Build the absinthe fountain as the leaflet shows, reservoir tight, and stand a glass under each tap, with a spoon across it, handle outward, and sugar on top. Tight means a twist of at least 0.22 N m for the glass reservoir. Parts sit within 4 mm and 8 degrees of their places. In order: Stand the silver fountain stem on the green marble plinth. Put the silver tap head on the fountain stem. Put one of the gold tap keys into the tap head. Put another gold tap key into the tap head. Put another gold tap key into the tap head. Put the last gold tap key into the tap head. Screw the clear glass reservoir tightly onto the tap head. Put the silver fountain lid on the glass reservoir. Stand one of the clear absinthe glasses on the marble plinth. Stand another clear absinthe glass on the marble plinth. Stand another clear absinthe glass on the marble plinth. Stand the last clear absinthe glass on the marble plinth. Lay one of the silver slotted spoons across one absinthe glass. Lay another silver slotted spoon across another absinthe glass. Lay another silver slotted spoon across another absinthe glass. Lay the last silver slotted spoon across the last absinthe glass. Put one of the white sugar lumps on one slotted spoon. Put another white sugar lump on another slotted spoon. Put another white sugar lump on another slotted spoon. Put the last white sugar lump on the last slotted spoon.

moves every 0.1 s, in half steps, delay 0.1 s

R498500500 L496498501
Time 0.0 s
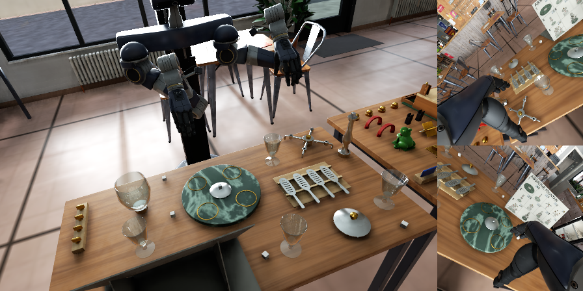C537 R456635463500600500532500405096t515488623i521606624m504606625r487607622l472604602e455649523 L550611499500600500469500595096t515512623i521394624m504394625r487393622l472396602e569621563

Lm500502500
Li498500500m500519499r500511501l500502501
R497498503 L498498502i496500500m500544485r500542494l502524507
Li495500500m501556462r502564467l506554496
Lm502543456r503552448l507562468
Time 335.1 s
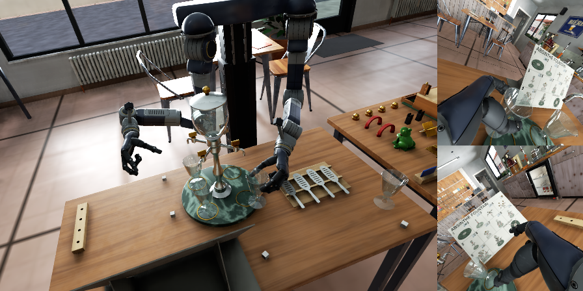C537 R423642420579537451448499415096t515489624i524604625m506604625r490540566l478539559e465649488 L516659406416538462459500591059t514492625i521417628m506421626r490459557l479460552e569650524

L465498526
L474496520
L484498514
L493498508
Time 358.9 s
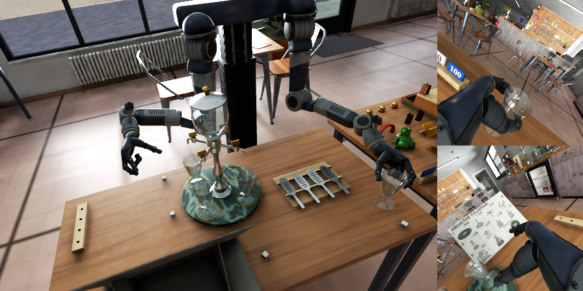C537 R423642420579537451448499415096t515489624i524604625m506604625r490540566l478539559e465649488 L624666403459538417410500545059t515489625i524414626m506417626r490460565l479461559e574649519

Li499507500m500507499r500500497
Lt501487499i499508500r500500497l501500498
Lm500507499l501499498
Lr500500497l501499498
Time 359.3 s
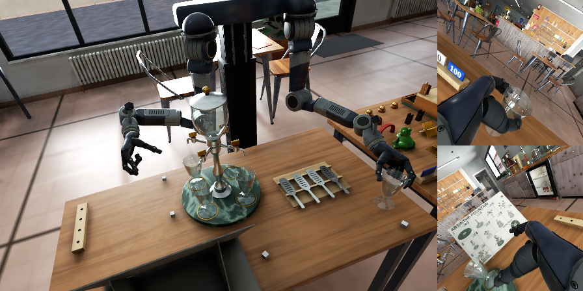C537 R423642420579537451448499415096t515489624i524604625m506604625r490540566l478539559e465649488 L624666403459538417410500545057t515488625i524415626m506418626r491460562l479461556e574649519

Lr500500497l500500498
L498492502
L498486502r499499497l500500498
L497472503
L495460503
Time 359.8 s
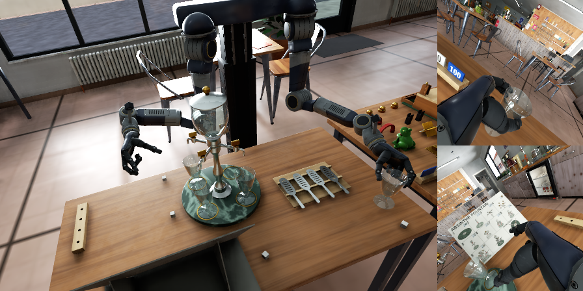C537 R423642420579538451448499415096t515489624i524604625m506604625r490540566l478539559e465649488 L624665404459538417411500545057t514488625i523415626m506418626r491460558l479460553e574649520

L491458506500502500500i500507500r500499499l500499499
L484462510498504500500
L468470515498506500500
L451478521500510500500r500498499l500499499
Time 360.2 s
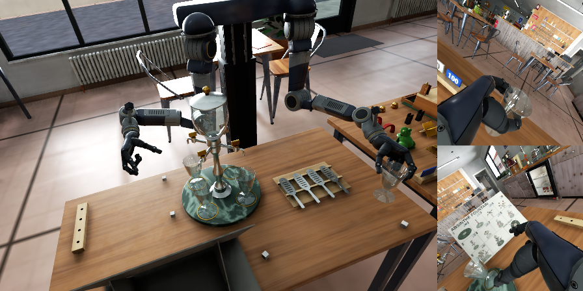C537 R423642420579537451448499415096t515489624i524604625m506604625r490540566l478539559e465649488 L622657404458538418411500546057t514488625i524415626m506418626r490459557l479459552e573649521

L436488528500514500500
L427494534500516500500
L422496535498516500500
L420496536498518500500
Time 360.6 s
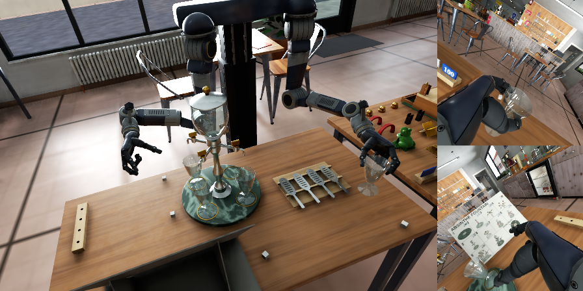C537 R423642420579537451448499415096t515489624i524604625m506604625r490540566l478539559e465649488 L608654410451538422416500554057t514488625i524415626m506418626r490457556l478458551e571651530

L417496534500518500500
L415496534500518500500t503486499
L417498532500518500500
L419500532500518500500
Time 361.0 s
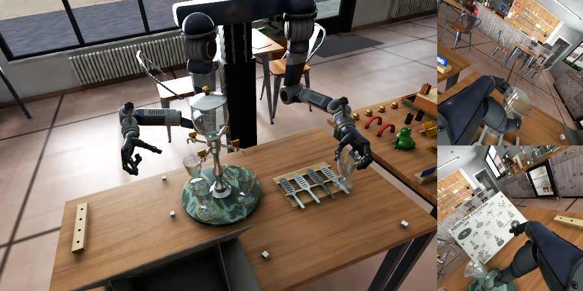C537 R423642420579537451448499415096t515489624i524604625m506604625r490540566l478539559e465649488 L592654417442538428422500563057t514488625i524415626m506418626r490457556l478458551e571652542

L419502534498518500500
L420502536498518502500
L422502535500518502500
L420500536500518500500
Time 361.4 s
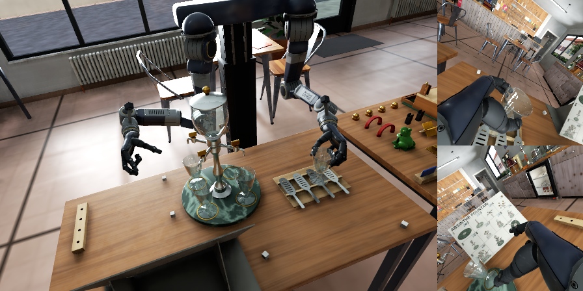C537 R423642420579537451448499415096t515489624i524604625m506604625r490540566l478539559e465649488 L572654425432538437432500573057t515488625i524415626m506418626r490457556l478458551e572650552

L418500536500518500500
L416498536500518500500e520492526
L417498534498518500500
L417500532500518500500
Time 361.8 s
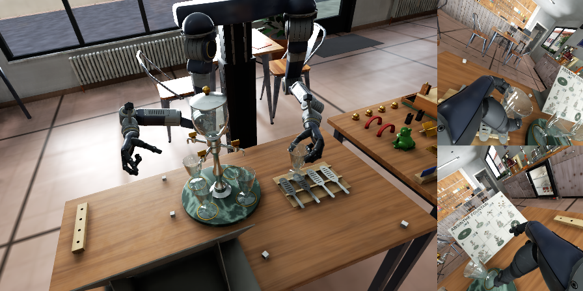C537 R423642420579537451448499415096t515489624i524604625m506604625r490540566l478539559e465649488 L553654433425538446442500582057t515488625i524415626m506418626r490457556l478458551e575649559

L419500534500518500500
L417500534500518500500
L417500534500518500500
L419498534500518502500
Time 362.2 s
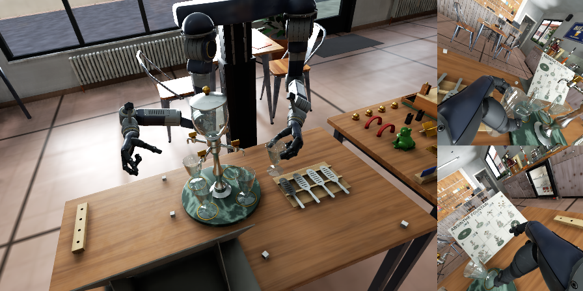C537 R423642420579537451448499415096t515489624i524604625m506604625r490540566l478539559e465649488 L535655440418538457454500589057t515488625i524415626m506418626r490457556l478458551e578648562

L421498531500516500500
L421500525498514500500
L428500517498512500500
L435504512500508500500
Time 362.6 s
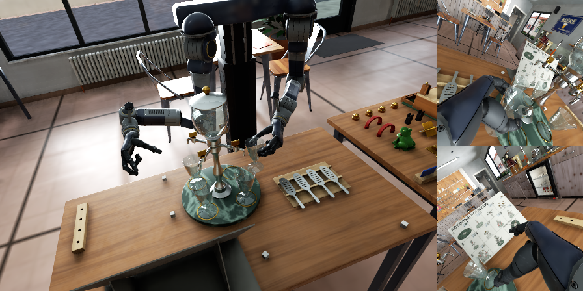C537 R423642420579537451448499415096t515489624i524604625m506604625r490540566l478539559e465649488 L517655447413538467464501593057t515488625i524415626m506418626r490457556l478458551e579648561

L442506504500504500500
L445508501
L449508501
L453510500t501487499
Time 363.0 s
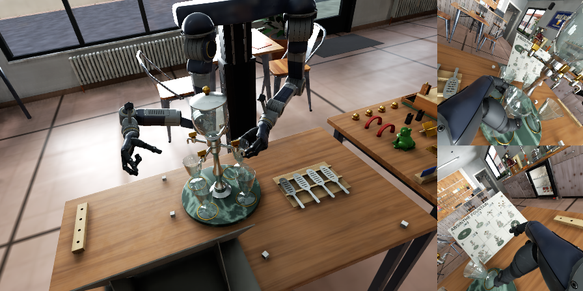C537 R423642420579537451448499415096t515489624i524604625m506604625r490540566l478539559e465649488 L503657448412538470468500595057t515488625i524415626m506418626r490457556l478458551e577649556

L467506499
L482502500
L492500502
hold
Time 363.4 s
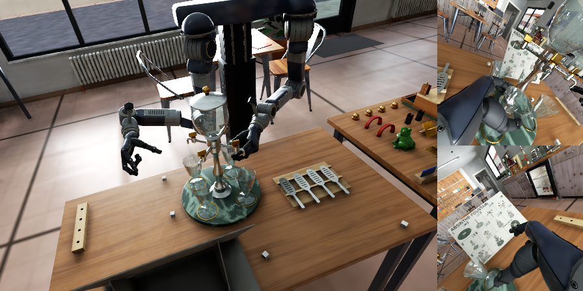C537 R423642420579537451448499415096t515489624i524604625m506604625r490540566l478539559e465649488 L495659447412538470468501595057t515488625i524415626m506418626r490457556l478458551e576650551

L500498502
hold
hold
L501500504498500502500
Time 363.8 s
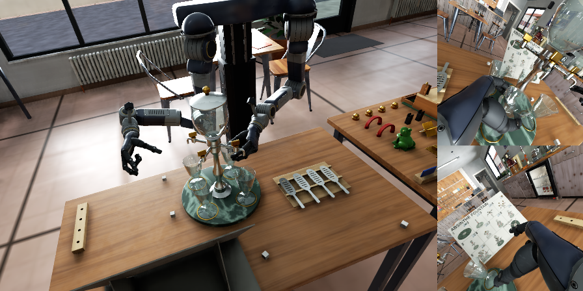C537 R423642420579537451448500415096t515489624i524604625m506604625r490540566l478539559e465649488 L495659447412538470468500595057t515488625i524415626m506418626r490457556l478458551e576651551

L501502506499500504500
L502504508
L501506506
L501506504
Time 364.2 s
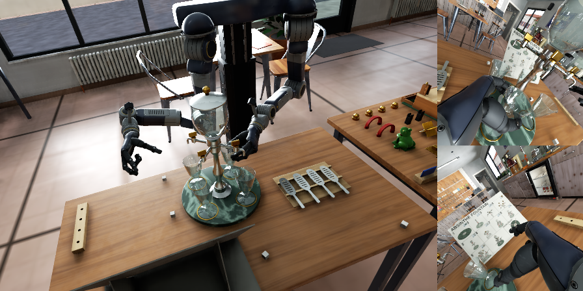C537 R423642420579537451448499415096t515489624i524604625m506604625r490540566l478539559e465649488 L495659448412536470468500595057t515488625i524415626m506418626r490457556l478458551e576650552

L500506502
L500504502
L503504503
L503502503
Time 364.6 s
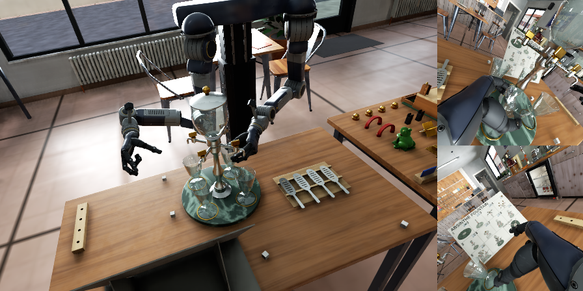C537 R423642420579537451448500415096t515489624i524604625m506604625r490540566l478539559e465649488 L495661448412536470468500595057t515488625i524415626m506418626r490457556l478458551e576650552

hold
hold
L500498502t501489499i499505500m500505499
Lt500496500i500502500m500502500
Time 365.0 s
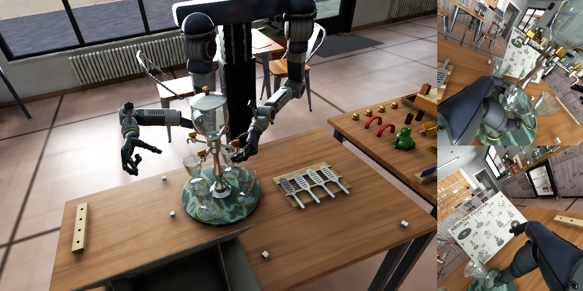C537 R423642420579537451448500415096t515489624i524604625m506604625r490540566l478539559e465649488 L495662448412536470468500595057t515488625i524415626m506418626r490457556l478458551e576650552

Lt500501500i500499500m500499500
Lt500502500i500498500m500498500
Lt501503500i500497500m500497500
Lt501504500i500496500m500496500
Lt501512500i500489500m500489500r500501502l500501501
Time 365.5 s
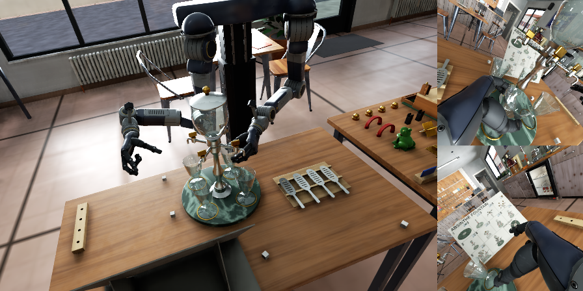C537 R423642420579537451448499415096t515489624i524604625m506604625r490540566l478539559e465649488 L495661448412536470468500595062t514490625i524413626m506416626r490457556l478458551e576650552

Lt500519499i500484499m500481500r500502506l501502505
Lt500518498m500482499r500501505l500501504
Li500493498r500501503l500501503
Li500498499r500502504l501502503
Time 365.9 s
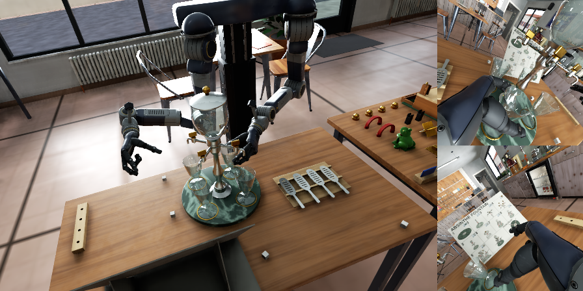C537 R423642420579537451448499415096t515489624i524604625m506604625r490540566l478539559e465649488 L495661448412536470468500595091t515505625i524398625m506401626r490459559l479460554e576650552

Ll501502503
hold
Lr500500502
Ll500499501
hold
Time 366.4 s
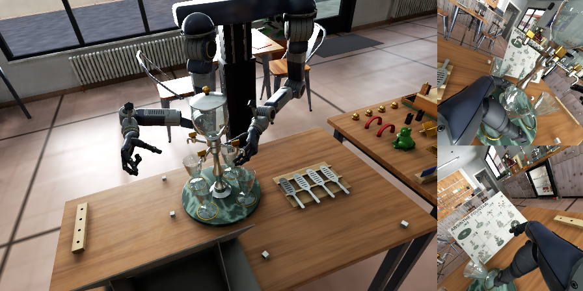C537 R423642420579537451448499415096t515489624i524604625m506604625r490540566l478539559e465649488 L495661448412536470468500595096t515512623i524395624m506394625r490461564l479462558e576650552

Lr500499501
Ll500500501
Ll500500501
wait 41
L507498505
L514498507
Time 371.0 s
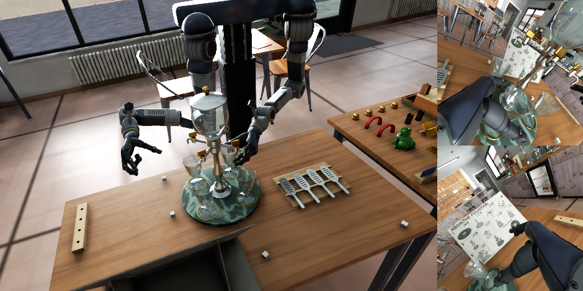C537 R423642420579537451448499415096t515489624i524604625m506604625r490540566l478539559e465649488 L495661448412536470468500595096t515512623i524395624m506394625r490460566l479461560e576650552

L524498509
L535496511
L542498516
L546498515
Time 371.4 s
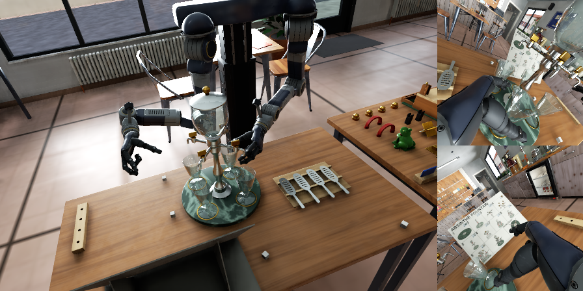C537 R423642420579537451448499415096t515489624i524604625m506604625r490540566l478539559e465649488 L501661450412536470468500595096t515512623i524395624m506394625r490460566l479461560e577649556

L546498515
L542496516
L529496512
L518498508
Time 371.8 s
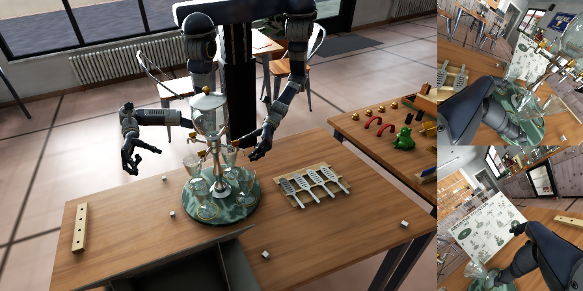C537 R423642420579537451448499415096t515489624i524604625m506604625r490540566l478539559e465649488 L510661452412536470468500595096t515512623i524395624m506394625r490460566l479461560e582647562

hold
hold
hold
hold
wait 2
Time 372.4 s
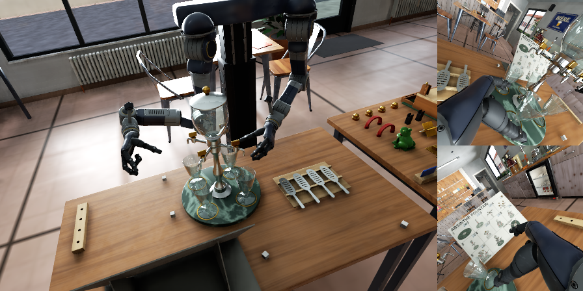C537 R423642420579537451448499415096t515489624i524604625m506604625r490540566l478539559e465649488 L511661453412536470468500595096t515512623i524395624m506394625r490460566l479461560e583647563

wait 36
L502500502t500498501i500501501m500502501
L510500498502500498500t500486501i500514501m500511500
L517498492502500491500t500483501i500516501m500513500
L528498480504500483500t500487501m500512500
L539498471507500476500i500511499m500513500
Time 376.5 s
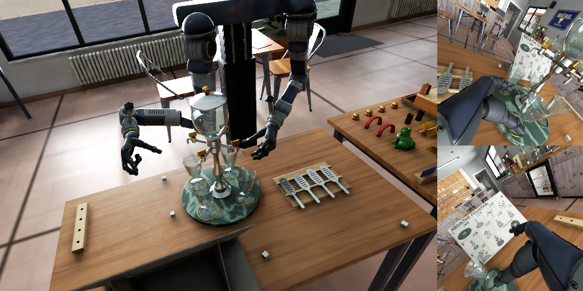C537 R423642420579537451448499415096t515489624i524604625m506604625r490540566l478539559e465649488 L514661451413541471468500595079t515500624i524409625m506405625r490460566l479461560e583647562

L546498466510500471500t500497499i500513500m500512500
L549500461510500469500i500513500m500512500
L548500459510500469500t500494499i500513500m500512500
L549502461510500469500t500490499i500505500m500512500
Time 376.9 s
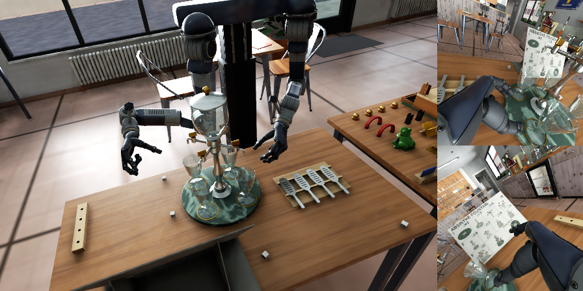C537 R423642420579537451448499415096t515489624i524604625m506604625r490540566l478539559e465649488 L523662444422557474468500595061t515495625i524421625m506418625r490460566l479461560e579649556

L549502463510500469500t500489500i500504500m500505500
L545504464508502472500t500488500i500502500m500504500
L540506465507506474500t500499500i500501500m500501500
L534506468503510477500t500496500i500504500m500505500r500500499l500500499
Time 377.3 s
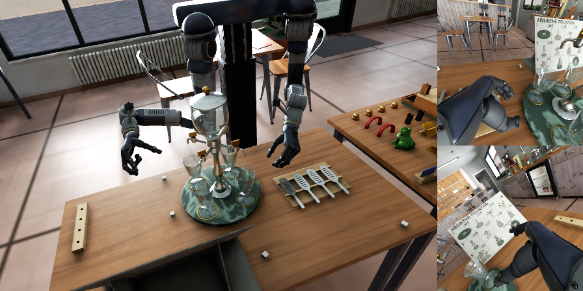C537 R423642420579537451448499415096t515489624i524604625m506604625r490540566l478539559e465649488 L534663435439576480470501595039t515482624i524429625m506428625r490460566l479461560e574651544

L527506474500518480500t500496500i500501500m500501500r499500500l500499500
L518506480496524482500l500500501
L513506483495526485500t500499500m500499500l500500501
L509508486493528487500t500495499i500503500m500503499r500500499l500500499
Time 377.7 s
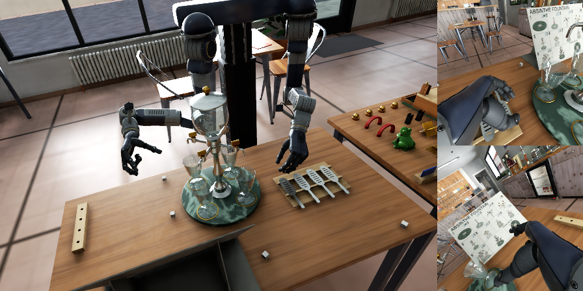C537 R423642420579537451448499415096t515489624i524604625m506604625r490540566l478539559e465649488 L540665429448585488485505599034t515478624i524430625m506430625r490460566l479461560e571652535

L507510486494528489500t500498500i500500501m501500500r501500500l500500499
L509508484494528489500i500499500m500499500
L509508484494530489500l500500501
L509510486494530489500
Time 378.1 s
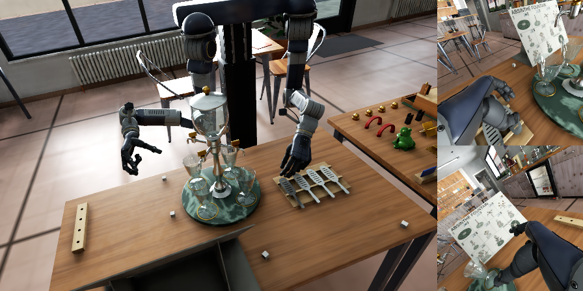C537 R423642420579537451448499415096t515489624i524604625m506604625r490540566l478539559e465649488 L542668426454589495507510599032t515476624i524430625m507430625r490460566l479461559e570651529

L507510486494528489500
L507508486493528487500
L509506486493530487500e494490462
L507506486494530489500
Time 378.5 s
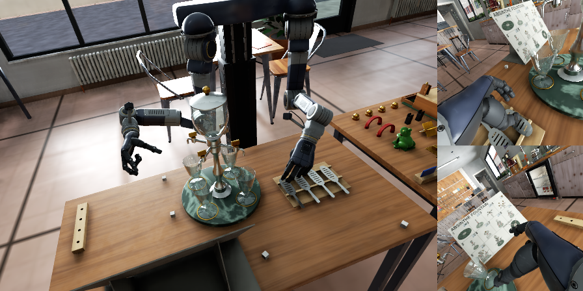C537 R423642420579537451448499415096t515489624i524604625m506604625r490540566l478539559e465649488 L544670422462592500529512595032t515477624i524429625m506429625r491460566l478461560e570650521

L505508487494528489500
L509510486493528487500
L509510486493530487500
L507510486496530489500
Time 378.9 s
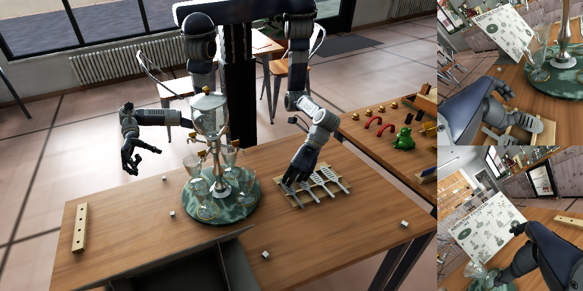C537 R423642420579537451448499415096t515489624i524604625m506604625r490540566l478539559e465649488 L545673419471596503551513585032t515477624i524429625m506429625r491460566l478461560e570647513

L507510486496528489500
L507508486494528489500
L507508486494528489500
L507510486493530487500
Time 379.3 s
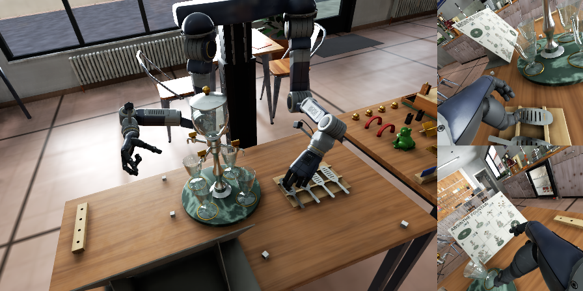C537 R423642420579537451448499415096t515489624i524604625m506604625r490540566l478539559e465649488 L547675415480598505569511571032t515477624i524429625m506429625r491460566l478461560e571644505

L508510488493530487500
L510508488494528489500
L510508488494528489500
L507508486494528489500
